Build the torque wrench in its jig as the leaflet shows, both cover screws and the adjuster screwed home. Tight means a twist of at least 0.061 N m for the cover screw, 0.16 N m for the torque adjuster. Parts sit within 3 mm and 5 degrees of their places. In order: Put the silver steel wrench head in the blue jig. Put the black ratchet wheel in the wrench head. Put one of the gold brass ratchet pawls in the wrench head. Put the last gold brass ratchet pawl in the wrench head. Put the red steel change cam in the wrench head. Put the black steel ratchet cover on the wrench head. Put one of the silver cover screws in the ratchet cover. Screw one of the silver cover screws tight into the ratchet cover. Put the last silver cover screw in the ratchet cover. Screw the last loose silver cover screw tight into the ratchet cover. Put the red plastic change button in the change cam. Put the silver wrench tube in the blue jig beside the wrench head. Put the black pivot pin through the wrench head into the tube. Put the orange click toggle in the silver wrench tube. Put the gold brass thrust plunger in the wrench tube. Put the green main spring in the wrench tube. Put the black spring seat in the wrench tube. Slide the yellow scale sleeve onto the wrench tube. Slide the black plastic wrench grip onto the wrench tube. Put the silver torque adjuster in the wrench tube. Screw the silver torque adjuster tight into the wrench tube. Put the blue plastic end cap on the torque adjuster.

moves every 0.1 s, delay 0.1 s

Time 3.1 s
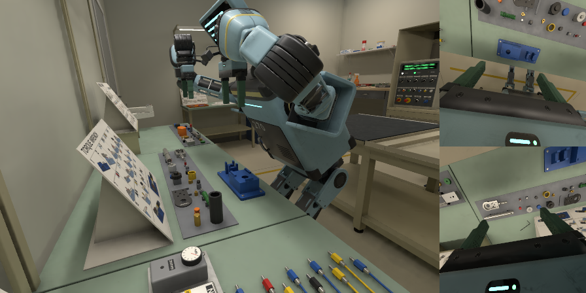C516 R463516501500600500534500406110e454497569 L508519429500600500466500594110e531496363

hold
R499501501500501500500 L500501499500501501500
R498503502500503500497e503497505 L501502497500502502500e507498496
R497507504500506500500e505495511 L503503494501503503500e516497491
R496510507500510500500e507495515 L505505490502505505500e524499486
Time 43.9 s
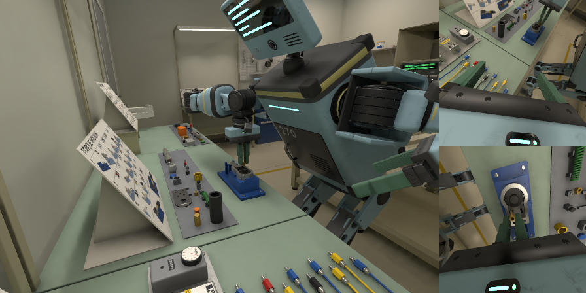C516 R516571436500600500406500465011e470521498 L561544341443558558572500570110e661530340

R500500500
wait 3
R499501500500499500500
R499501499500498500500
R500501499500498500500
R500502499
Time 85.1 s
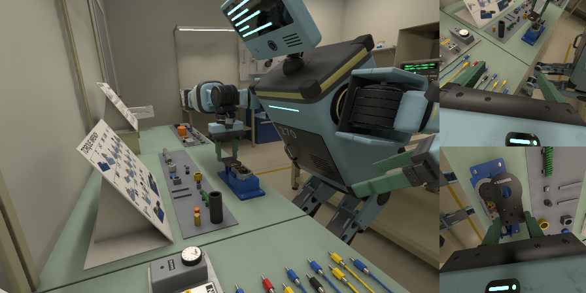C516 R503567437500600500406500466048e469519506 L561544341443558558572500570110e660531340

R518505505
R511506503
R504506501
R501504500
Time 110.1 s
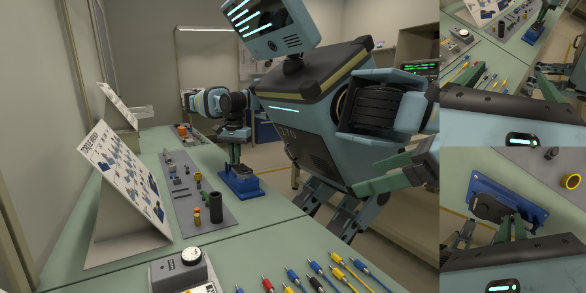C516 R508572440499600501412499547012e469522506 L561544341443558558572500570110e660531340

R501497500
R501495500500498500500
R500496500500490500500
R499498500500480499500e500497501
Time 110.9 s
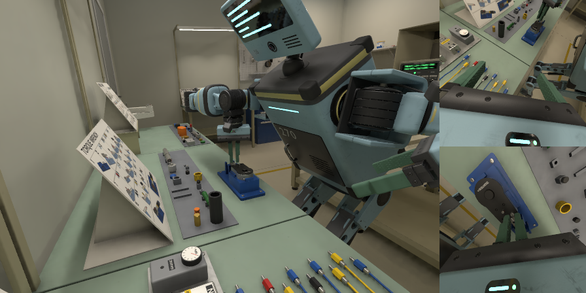C516 R508570441499600501400499494010e469520507 L561544341443558558572500570110e660531340

R498501499501455500500
R499500499500455499500e500500501
R499500499500455499500e500499501
R498500499500455500500e501501499
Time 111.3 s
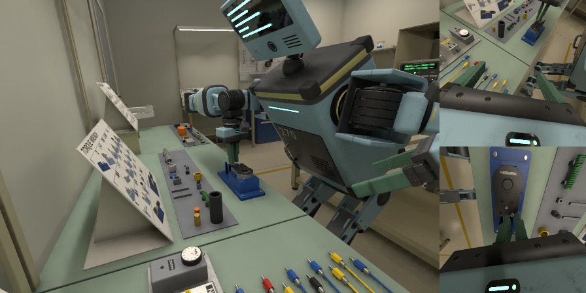C516 R507570440500600501427500431010e469522506 L561544341443558558572500570110e660531340

R499500498500455500500e500502499
R499500498500454499500e500501498
R500500498501454499500
R500499498500455500500
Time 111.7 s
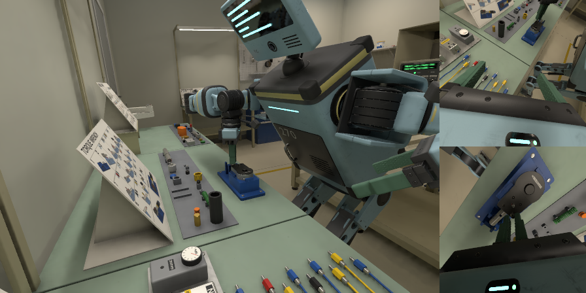C516 R507571439500600501489501401010e469522506 L561544341443558558572500570110e660531340

R501500498500455500500
R501501498500455500500
R501500498500455499500e501500498
R501500498501456499500e500498498
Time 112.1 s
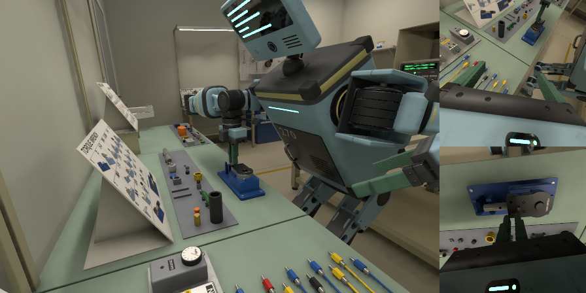C516 R507571438499600501555501416010e469524505 L561544341443558558572500570110e660531340

R501501499500464500500
R501501500500474500500
R500499500500487500500
R500500500500496500500
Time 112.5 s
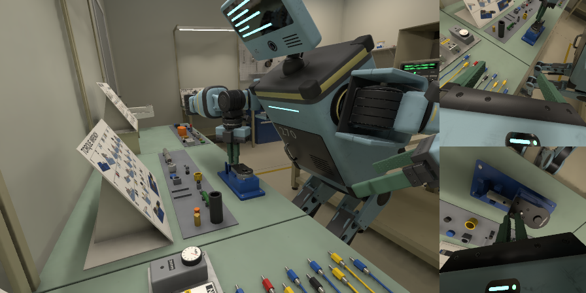C516 R507571438499600501588501452010e469523504 L561544341443558558572500570110e660531340

R500500500
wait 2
R500501500
R500503499
R500504500
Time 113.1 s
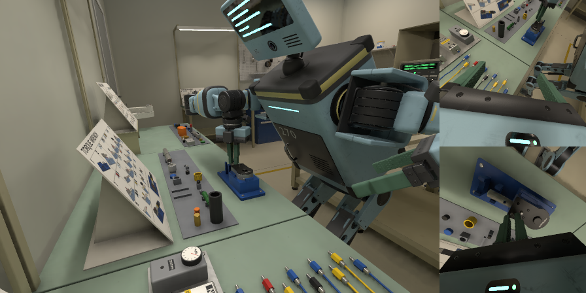C516 R507571438499600501588501453010e469524504 L561544341443558558572500570110e660531340

R500503500
hold
hold
R500500500500500500490
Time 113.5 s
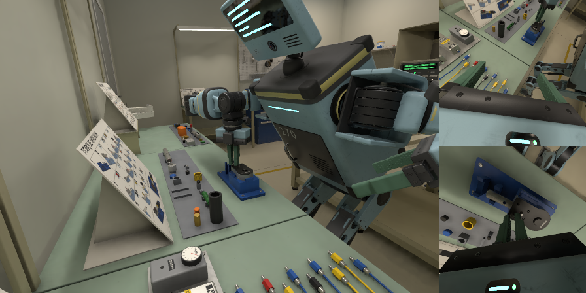C516 R507572438499600501588501453010e469524504 L561544341443558558572500570110e660531340

hold
hold
hold
R500500500500502500500
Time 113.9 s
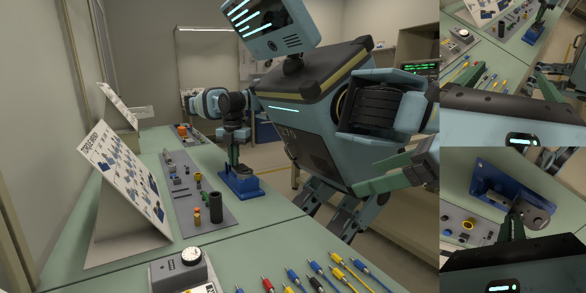C516 R507572438499600501588501453006e469524504 L561544341443558558572500570110e660531340

R500501500500510500500
R499502500500520500500
R499502501500531500500
R499502502500541500500
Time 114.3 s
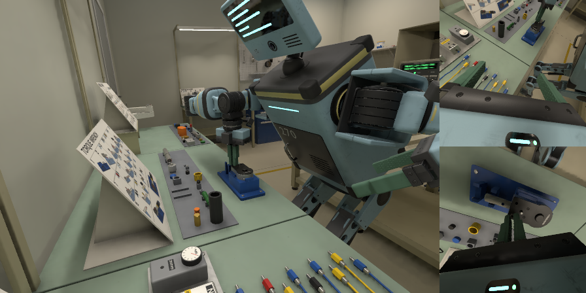C516 R507572438500600501576501435006e469524504 L561544341443558558572500570110e660531340

R499502502500545501500
R499502502500546501500e500498502
R500502502500546500500e500497503
R500502502500546500500
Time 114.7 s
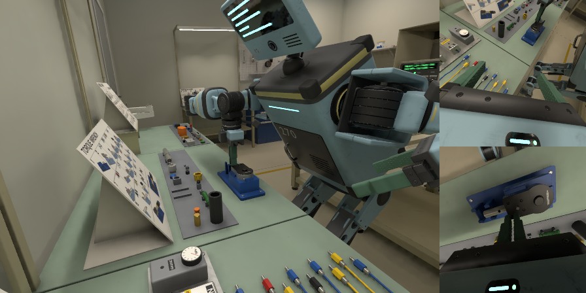C516 R507572439500600501518501402006e469524505 L561544341443558558572500570110e660531340

R501502502500546501500
R501502502500546501500
R501502502500546500500
R501502501500546500500
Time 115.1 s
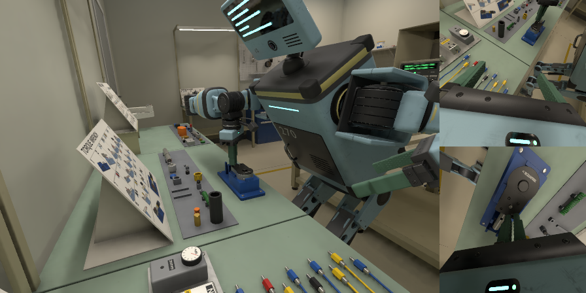C516 R507572440500600501450501413006e469524506 L561544341443558558572500570110e660530340

R501502501500546501500e500498500
R501502501500546501500e500497500
R502502500500545500500e500499500
R502502500500546500500
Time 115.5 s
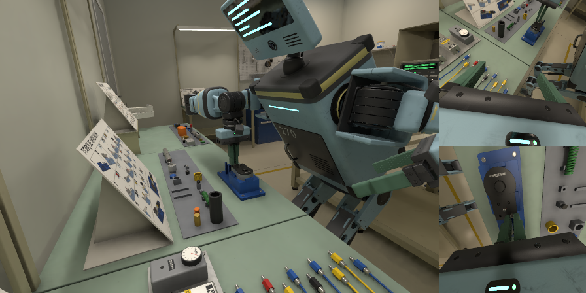C516 R507572440500600501406500465006e469524506 L561544341443558558572500570110e660530340

R502502500500546501500
R502502500500544501500
R501502499500536501500
R501502499500526500500
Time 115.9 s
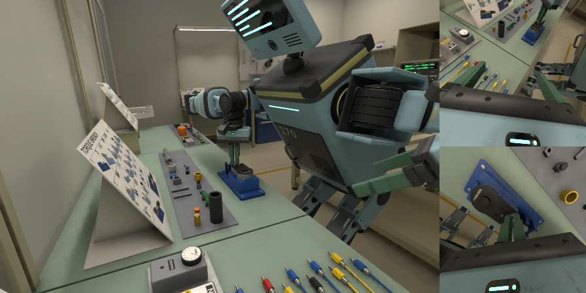C516 R508572440500600501405499531006e469524506 L561544341443558558572500570110e661530340

R500502500500514500500
hold
R500502500500501500500
hold
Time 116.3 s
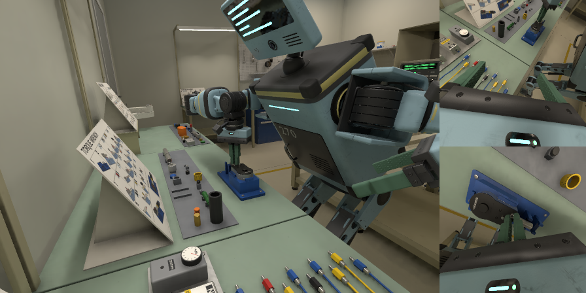C516 R509572440500600501412499547006e469524506 L561544341443558558572500570110e661530340

hold
R500501500
R500500500500500500515
R500499500500500500504
hold
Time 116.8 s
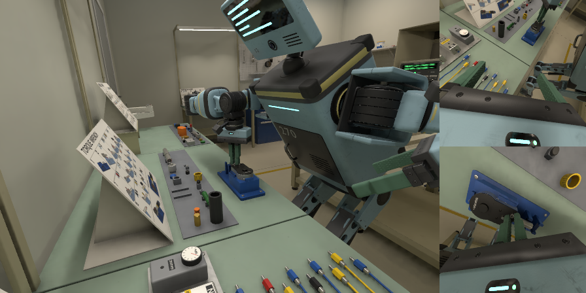C516 R509572440500600501412499548016e469524506 L561544341443558558572500570110e661530340

R501498499
R500496499500498500500
R499497500500490500500e500494500
R499499501500480500500
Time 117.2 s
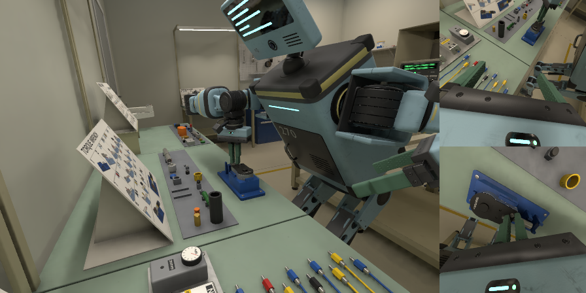C516 R509571440500600501411499546010e469523506 L561544341443558558572500570110e661530340

R499499501500469500500
R498500500500459500500
R498500500500455500500
R498500500501455499500
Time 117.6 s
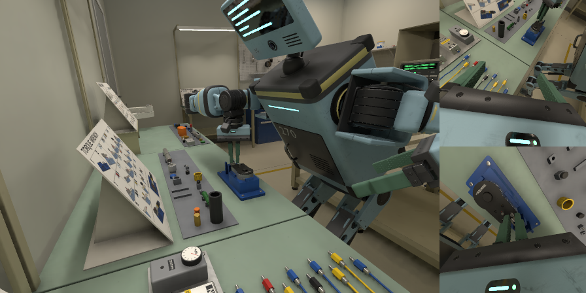C516 R508571440499600501400499502010e469523506 L561544341443558558572500570110e660530340

R498500499501455499500
R498500499500455499500
R498500499500454500500e500499500
R498500499500454500500e500498499
